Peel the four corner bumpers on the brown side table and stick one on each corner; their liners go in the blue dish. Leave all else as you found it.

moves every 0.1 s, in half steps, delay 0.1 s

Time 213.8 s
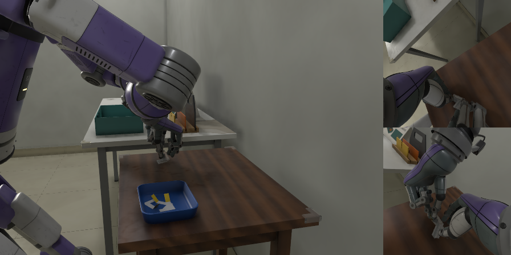C513 R478570471496599510580497560016t518528626i524559625m506561625r490541566e486507382 L470570481504578437540441430000t519458624i518448625m507455563r489457555e411509524

R513494484i500502500 L490512512513478508500t499484493i502516493
R508498491 L492510511511480508500
L495508507509484506500t499485494i502516493
L497506504506490503500
hold
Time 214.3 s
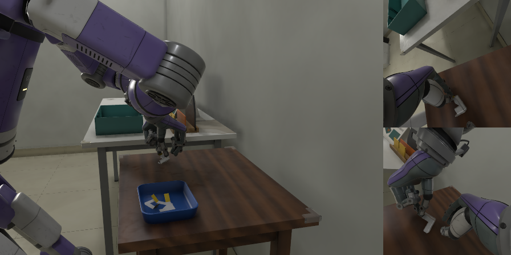C513 R480569468496599510580497560013t515533624i523560625m506561625r490541566e488505378 L468573484509584446555451433000t515455623i524451624m507455562r489457555e411510523

Lt503492497i495506497
L500500500i497501499
Lt503502501i498499500
Lt505498500i500503499
Lt505497499i500503499
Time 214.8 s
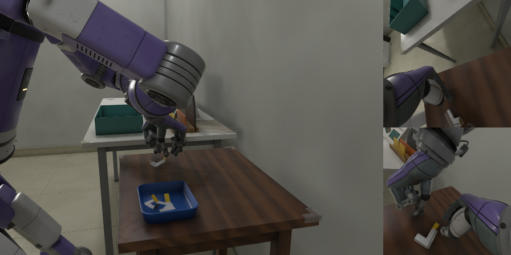C513 R480569468496599510580497560013t515533624i523560625m506561625r490541566e488505379 L468573484510584447556451433000t511447619i519460620m507455562r489457555e411511523

L498500498t506496499
Li501504498
hold
L500500500
hold
R496500501 L504498503500504500500t507497499i500501499m500500501r500500501
R486502502498502500500 L509494506498512498500t507505502i499494502m500501505r501502504
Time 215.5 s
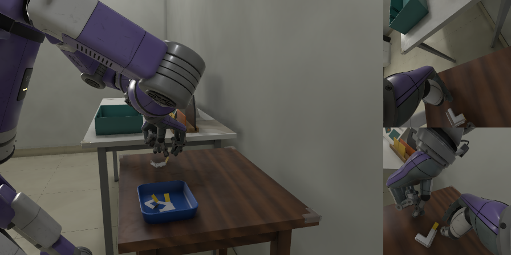C513 R480569468496599510580497559013t515533624i523560625m506561625r490541566e488505379 L468573483509584447556451433000t509447620i519461620m507455562r489457555e411511523

R475502502494504497500 L514488511497520495500t506514504i498484504m500501509r501503509
R469502503492504497500 L518484513497528495500t506517505i497482505m500501509r500501507
R465502504494504497500 L522482516497532495500r500501506
R465504502494504499500 L526482517495534493500i497483506m500501504
R467504502492504499500e489504529 L526482517495534493500
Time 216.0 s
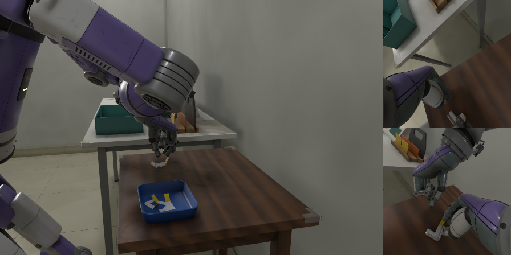C513 R473569469498600506582498557013t515533624i523560625m506561625r490541566e485508383 L472569486500582443537447424000t508455621i518453622m506456572r490459565e413508524

R467506504492504497500e483510528 L526480517495534493500m500500502
R473510503494502497500e477522516 L524480516495534493500
R477516502496502499500e476528508 L524482514497534493500
R488520500e479526502 L520484512497528495500
R494522501e482524497 L518486511497524495500
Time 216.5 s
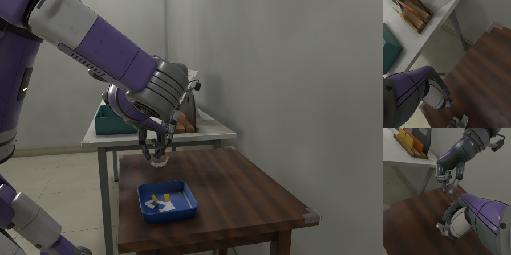C513 R466572469500600501584500555013t515533624i523560625m506561625r490541566e480512388 L478564490486580442509443419000t515465624i516442625m507456575r490460566e417505525

R500520500e485522493 L513492508499516496500
R500516500e485520493
R500512500e489514494 L500500500
Re494506499
hold
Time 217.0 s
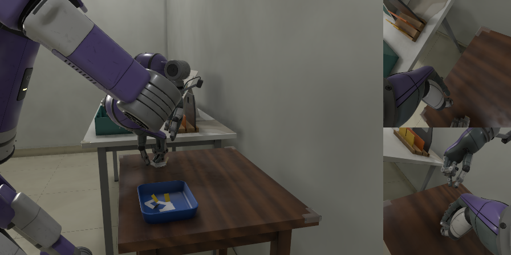C513 R465576469500600501584500555012t515533624i523560625m506560625r490541566e476517387 L480562492483580443500442419001t515465624i516442625m507456575r490460566e418504526

R500502498498500500500
Rm500500501
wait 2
Rt500504500i500497500m500496500
Rm500495500
Rt500504500i500496500
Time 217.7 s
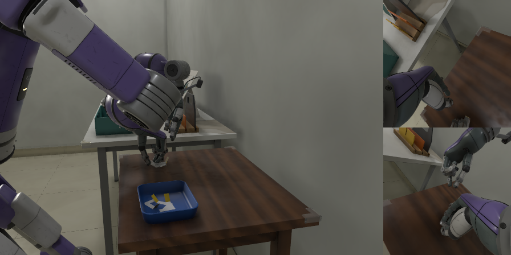C513 R466576469500600500584500555009t515535624i523559625m506558625r490541566e476517387 L480562492483580442500442419001t515465624i516442625m507456575r490460566e418504526

Rt500504500i500496500m500496500
Rt500504500i500501500m500496500
R498502500t500502500m500496500
Rt500503498i500498499m500499499
Rt500507497i500495499m500498498r500500498
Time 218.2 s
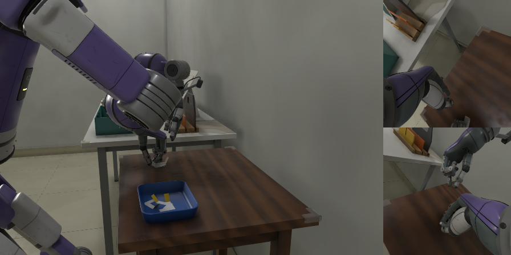C513 R466576469500600500584500555003t515538625i523558625m506553625r490541566e476517387 L480562492483580442500442419001t515465624i516442625m507456575r490460566e418504526

Rt501508497i499495499m500497498r500500497
Rt501509497i499496499m499496498
Rt501509497m499495498r500500497
Rt501510497i500497499r500500497
R500496500500498500500
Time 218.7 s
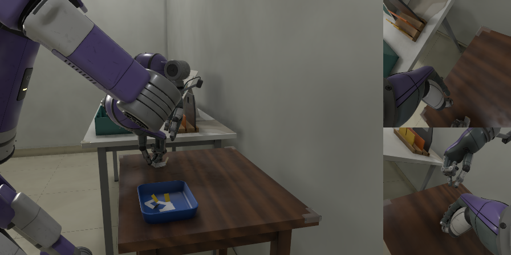C513 R465576469500600500584500555000t515540623i523554624m506553625r490541562e476517387 L480562492483580442500442419001t515465624i516442625m507456575r490460566e418504526

R502486498500492500500r500501497
R507482497500482500500i499496499m500494498
R509488493500472500500
R510494492500466500500i499495498m500494497r500501498
R510498492500464500500
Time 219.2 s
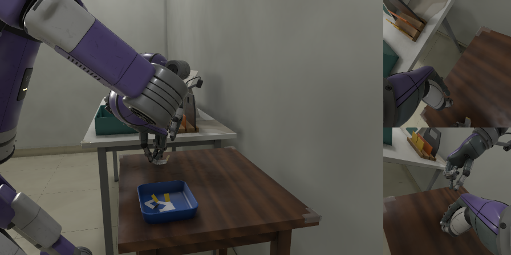C513 R467573468500600500574500567000t516540624i523555625m506553625r490542558e480515384 L480562492483580442500442419001t515465624i516442625m507456575r490460566e418504526

R510500492502462500500e529470473
R512500492502462502500
R512500492500462502500
R510498492500462500500
R512498492500462500500
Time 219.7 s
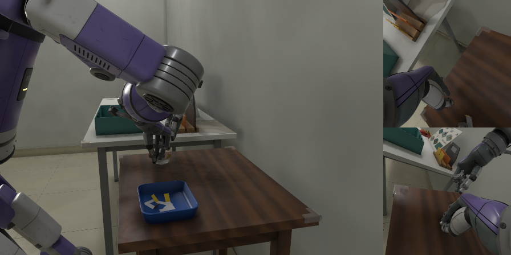C513 R469573466500600500546500589000t516540624i524554624m507553625r490542557e487507377 L480562492483580442500442419001t515465624i516442625m507456575r490460566e418504526

R512500490500462500500e524458488
R510502492500462502500
R510502492500462502500
R512502492500466500500
R509502493500474500500
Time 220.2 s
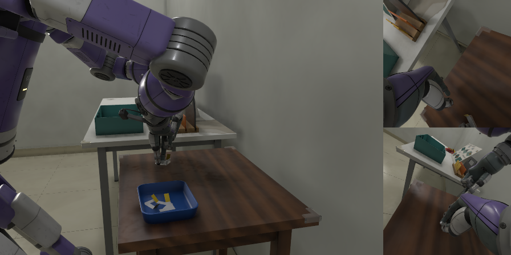C513 R472573464500600500512500599000t516540624i524554624m507553625r490542557e493497374 L480562492483580443500442419001t515465624i516442625m507456575r490460566e418504526

R507506495500480500500
R502514498
R500516500500496502500
hold
R500500500500500500500
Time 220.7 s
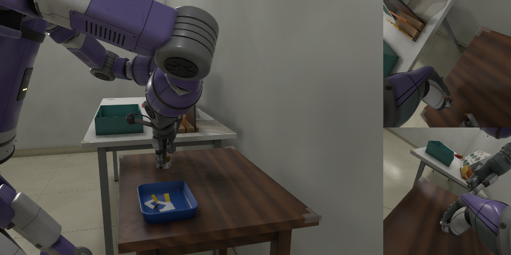C513 R473576463500600500500500600000t516540624i524554624m507552624r490542557e494492376 L480562492483580443500442419001t515465624i516442625m507456575r490460566e418504526

Rt499510497m499495498r500501499
hold
Rt500505498i499498499m500498499
Rt501500500i500501500m501500500r500499501
Rt500499500m500501500
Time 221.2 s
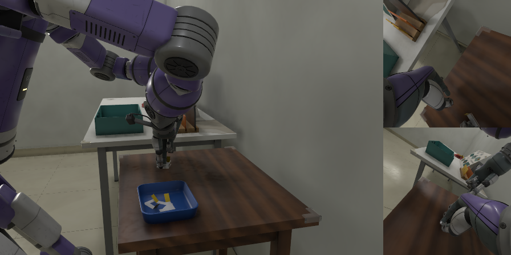C513 R473576463500600500500500600000t516539624i523555624m507553625r490543556e494492376 L480562492483580442500442419001t515465624i516442625m507456575r490460566e418504526

Rt500499500i500502500m500502500
Rt500498500i500502500
Rt500497500i500503500m500503500
Rm500504500r500500501
Rt499498500m500504500r500499504
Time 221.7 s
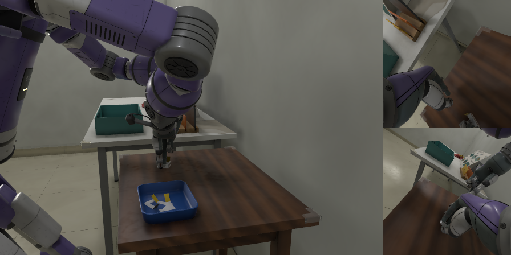C513 R473576463500600500500500600006t516536624i524558625m507556625r490542557e494492376 L480562492483580442500442419001t515465624i516442625m507456575r490460566e418504526

Rt499498500i500501501m500503500r500499505
Ri500501501r500499506
Rr500499505
Ri500501500
R500490500 L500500498
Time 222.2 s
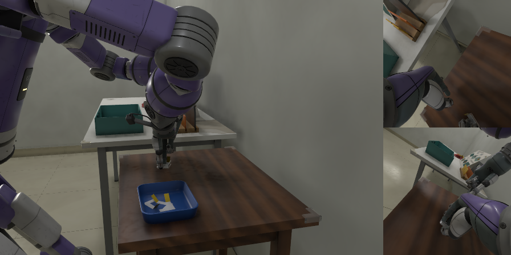C513 R473576463500600500500500600011t515534624i524559625m507560625r490541564e494492376 L480562492483580442500442419001t515465624i516442625m507456575r490460566e418504526

R500472500500502500500 L501502496
R500466500500510500500 L499502494
R502474500500522500500r500500501e500506488 L497504493
R504486501502530500500 L497504491
R504492501502534500500 L499504492
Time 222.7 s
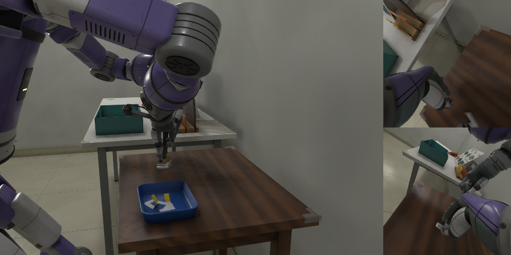C513 R473570463500600501511500599011t515534624i524560625m507560625r490540566e495491374 L480563490483580443500442419001t515465624i516442625m507456575r490460566e418505526

R504494501502536500500 L499506492
R504494501502536500500 L500506490
R504494501502534500500 L498506489
R502496500500534500500e487524504 L498506489
R502498500500536500500 L498508487
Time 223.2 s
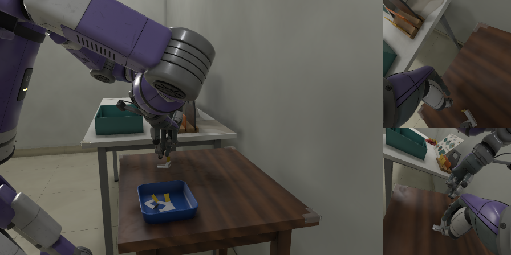C513 R474568463499600502542498591011t515534624i524560625m507560625r490540566e491501371 L480564488483580443500442419001t515465624i516442625m507456575r490460566e418506525

R502496500502536500500 L498508487
R502496500502534500500 L498508487
R504496501500534500500e487518516 L498506487
R502496500500536500500 L498506489
R504496501502536500500 L500508490
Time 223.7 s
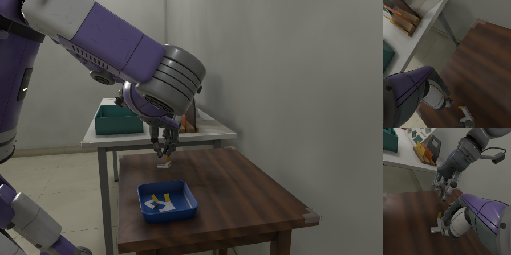C513 R475567463499600503569498572011t515534624i524560625m507560625r490540566e488507373 L479566485483580443500442419001t515465624i516442625m507456575r490460566e419507523

R502496502502534500500 L500506490
R504496501500534500500e486516524 L500506490
R502496500500534500500 L499504492
R502496500500534500500 L499504492
R502498500500530500500 L499504494
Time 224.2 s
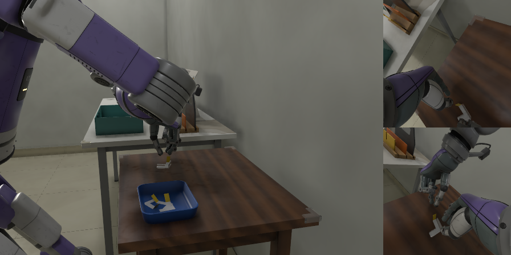C513 R476566463500600505589498546011t515534624i524560625m507560625r490540566e483512379 L479568482483580443500442419001t515465624i516442625m507456575r490460566e420509522

R502498500500524500500 L499504494
R502498500500516500500 L499502496
hold
hold
hold
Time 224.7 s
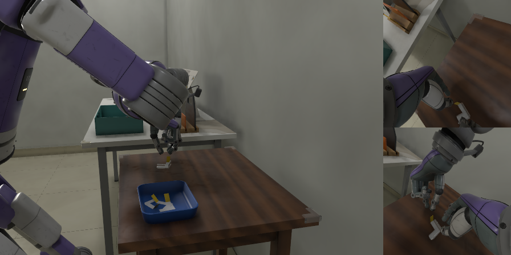C513 R476565463501600505595498532011t515534624i524560625m507560625r490540566e480515382 L479568481483580443500442419001t515465624i516442625m507456575r490460566e420510522

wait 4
R500514500500506500500
R498530500500514500500e486510510 L500502498500502500500
R498538500500514500500 L500510490500506500500
R500536502500512498500 L499518480500510500500
R498534500 L496524475500514500500
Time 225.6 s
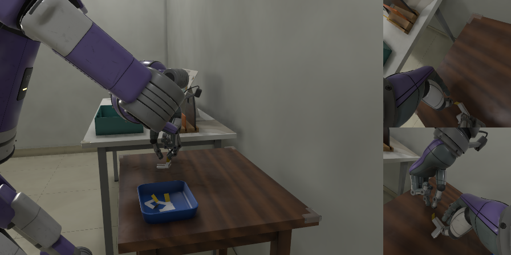C513 R476570463501600505597498525011t515534624i524560625m507560625r490540566e478517384 L479569480482580443498442419001t515465624i516442625m507456575r490460566e420510521

R498526500 L498524477498512500500
R500530498 L499524482498508502500e507508493
R503536496t501498501 L500522488496504501500
R503538496t502498502m500501501 L502514490494500501500
R502502502500500500500t503496502i500501500m499502501 L503496507502500500500
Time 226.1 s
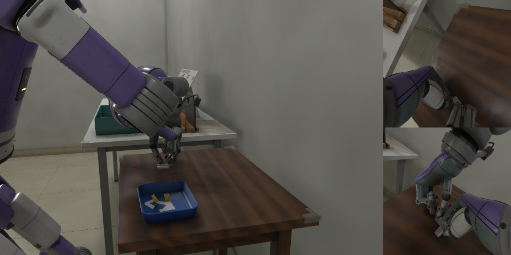C513 R476573464502600506597497522010t513535623i524560625m507560625r490540566e476519384 L478575474476579443492440420001t515465624i516442625m507456575r490460566e422513519

L504492511
Rt503495501m500502501
Rt501499500m500501500
hold
R500502500m500500499
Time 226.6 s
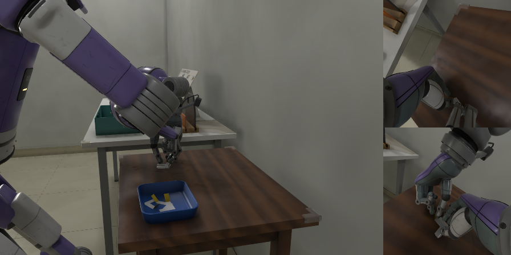C513 R476573464501600506598497522014t515533624i524561625m506562626r490540566e476519384 L478575475476579444492441420001t515465624i516442625m507456575r490460566e422513519

R500498500
R500494498500502500500
R500494498500508500500
R500496498500514500500
R500498498500520500500t499500500
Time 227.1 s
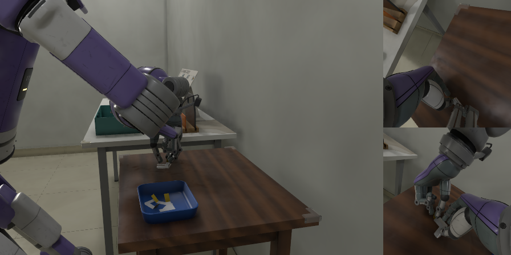C513 R476573464502600506598497520015t516532625i524561625m506562625r490540566e475519384 L478575475476579444492441420001t515465624i516442625m507456575r490460566e422512519

R500500498500522502500
R500500498500520502500e476518508
R498500498500514500500
hold
hold
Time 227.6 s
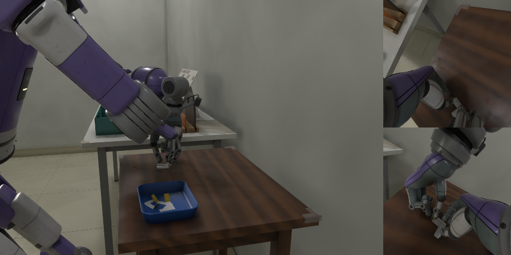C513 R476572463501600505600498503015t515532625i524561625m506562625r490540566e471523387 L478574475476579444492441420001t515465624i516442625m507456575r490460566e422512519

Rm498504501
Rm498509500
hold
Rm499507500
hold
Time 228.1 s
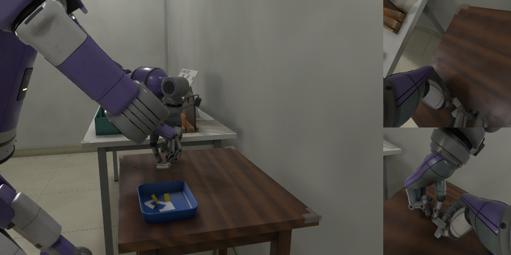C513 R476572463502600505600498502018t515532625i524561625m504569625r490540566e470523387 L478575475476579444492441420001t515465624i516442625m507456575r490460566e422512519

hold
hold
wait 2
R498500500500504502500t500501500
R496502497497508504500
R496506497497506504500
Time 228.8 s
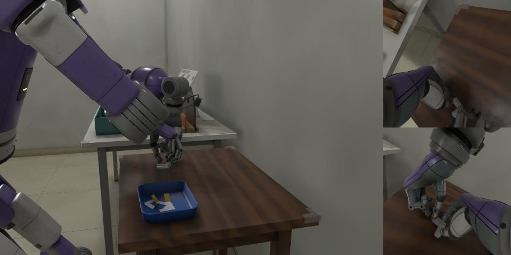C513 R476572463501600505600499500020t515532625i524561625m504573625r490540566e470523387 L478575475476579444492441420001t515465624i516442625m507456575r490460566e422512519

R500510500
R500512500 L501504496498500500500
R500516498 L499510492496500499500
R501520496 L499508492494500501500
R501524494 L501504492492500501500
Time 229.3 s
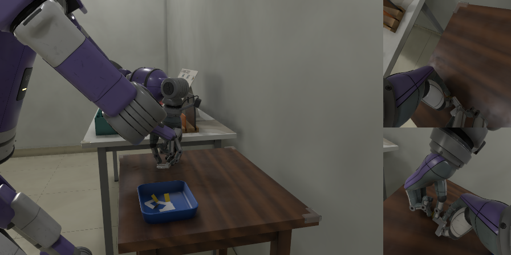C513 R475573463500600505600500499019t514533624i524561625m504573625r490540566e469524388 L478576474476578442491439421000t515465624i516442625m507456575r490460566e422513519

hold
R501524494 L500502498
hold
Li499498501
hold
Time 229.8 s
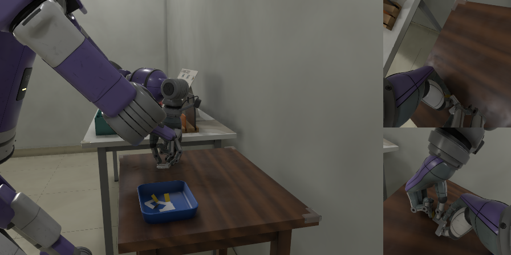C513 R475573463500600505600500499019t514533624i524561625m504573625r490540566e469524387 L478576473476576440492437423000t515465624i516443625m507456575r490460566e421513518

hold
R501526494 L502502502t500495500i500504500
R501528494 L504502503
R501530494 Lt500495500i501505500
R501532492e483514495
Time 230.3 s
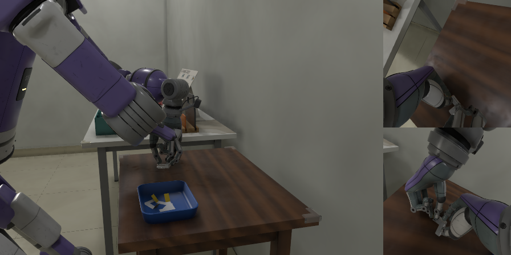C513 R475573463500600506600500499019t514533624i524561625m504573625r490540566e469524387 L478576473476576440492437423000t515461625i516446626m507456575r490460566e421513518

Re483516495 Lt501488495i502513495m500500498r500500499
Lt503476489i505524488m500500497r500500497
Lt505468483i507531481m500500497
Lt504470484m500500497r500500497
Lt504470484m500500497r500500497
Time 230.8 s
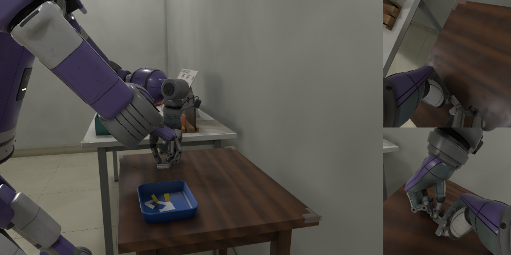C513 R475573463500600506600500499019t514533624i524561625m504573625r490540566e468525387 L478576473476577440492437423000t515458624i517449625m507456572r490460563e421513518

Li506530483m500500497
Lm500500497r500500497
hold
Li506531482m500500497r500499497
hold
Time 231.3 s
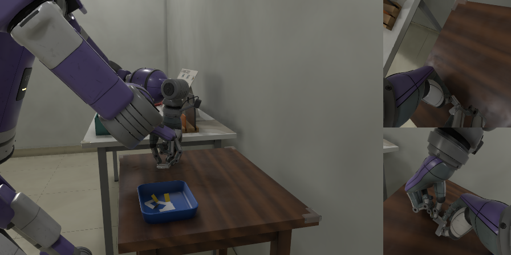C513 R475573463500600506600500499019t514533624i524561625m504573625r490540566e468525387 L478576473476577440492437423000t515457623i517449625m507456567r490460559e421513518

Lm500500497r500499498
hold
L502500502498500502500
L502496502489500502500m500499498r500498499
L502492500481500503500
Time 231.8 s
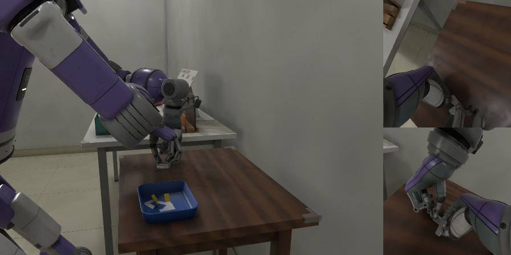C513 R475573463500600506600500499019t514533624i524561625m504573625r490540566e468525387 L478576473476576439492436424000t515457623i517449625m507456564r490458556e421513518

L502490498475500502500
L503490496473500501500
L503488496473500503500
L501486496475500504500
L500482498484500501500
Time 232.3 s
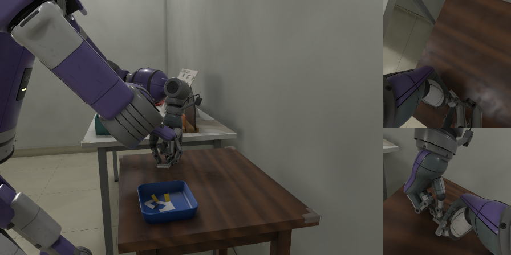C513 R475573463500600506600500499019t514533624i524561625m504573625r490540566e468525387 L478573471474560424494421439000t516458624i517448626m507455562r490457556e419513520

L500480500
L502482500t503473485i507534480
Lt503472485
hold
L502492502
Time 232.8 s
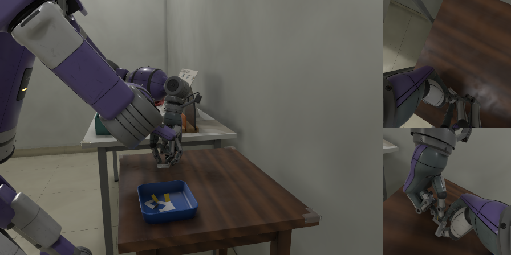C513 R476573463500600506600500499019t513532624i523559624m504573625r490540566e468525387 L477571470474557422494418442000t517455623i516443627m507455562r490457556e418512520

L502492502500500500500t502474486i507536481
R499534494500500502500 L503484505506500499500t502476487i507534482
R499532492502500502500 L504482503514500498500t502477488i507533483
R499532492504502503500 L502486500523498498500t501478488i506532484
R499530492506502503500 L500492498531498499500i506530485
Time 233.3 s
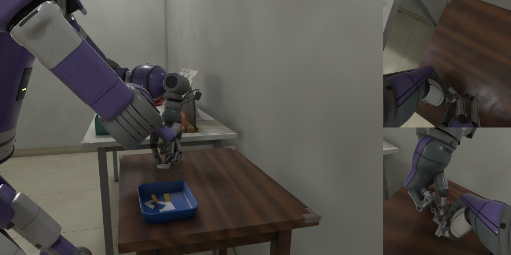C513 R475573463499600509600501499018t514533624i523560625m504573625r490540566e468525386 L478569471475564427493424436000t517453622i517449625m507455562r490457556e419512521

R501530492506500503500 L497508493535500498500t501481490i505525487
R501530492506500503500 L499508492535500496500t501481491i505525487
L501502494531500497500
L502498498523500498500t501481491
L502500500512500500500t501481491
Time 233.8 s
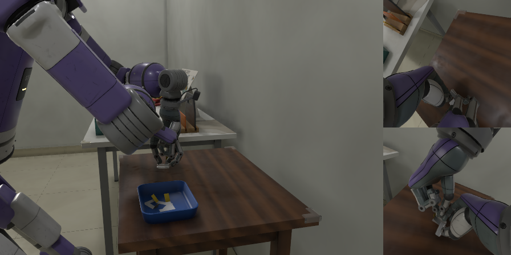C513 R476574463497599515600504499018t514533624i523560625m504573625r490540566e468526382 L478569470478583448491446417000t517454622i516447626m507455562r490457556e424513518

Li505526487
hold
hold
hold
hold
L502504502
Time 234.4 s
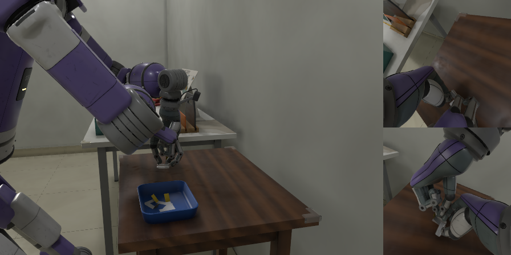C513 R476574463497599515600504499018t514533624i523560625m504573625r490540566e468526382 L478569470478584451491448415000t517454622i517446626m507455562r490457556e426514517

Li505526487
hold
L502502500
hold
L502500500t501481491
R499530494500500502500 L502492502504500501500t500488494i504519491m500500502r500501502
R499530494504500503500 L503486505508500499500t499501500i501505497m500501507r500503506
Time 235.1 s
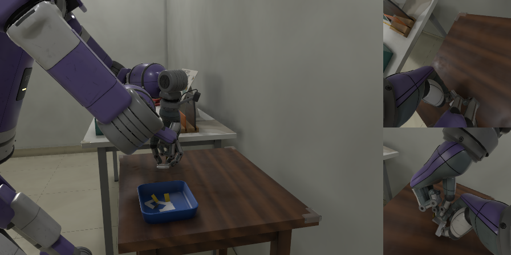C513 R476574463497599515600504499018t514533624i523560625m504573625r490540566e468526382 L478569470478584451491448415000t517454622i516446626m507455562r490457556e426514516

R499530494506500503500 L505486509511500498500t498510502i500496500m500500507r500502506e513486506
R499530494506500503500 L504488515513500498500t498510502i499495500m500501509r500501506e515480509
R499530494504500503500 L503492517510500500500r500501505e511482508
R499530496502500502500 L502500511506500501500e507488505
Lr500500502
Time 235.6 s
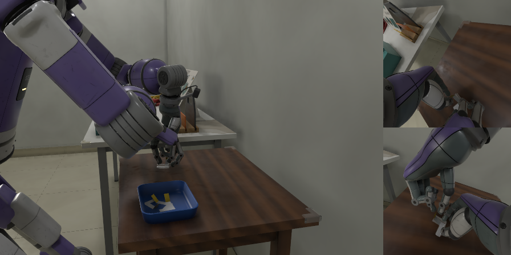C513 R476574462494597522600506499019t514533624i524560625m504573625r490540566e469527378 L478566473479589459491457410000t515464624i516442626m507457573r490460564e428510518

Lt500501500
hold
hold
L502514502
L502526500
L502530500
